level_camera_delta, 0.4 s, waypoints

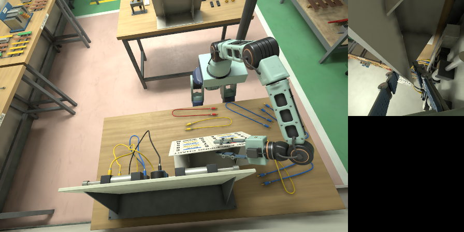R 123 721 200, -80 56 23, 10 50 -86, 40. Base. Camera 967, -10 89 45, 99 11 0

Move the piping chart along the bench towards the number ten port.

R502499499500500500500 B500500500
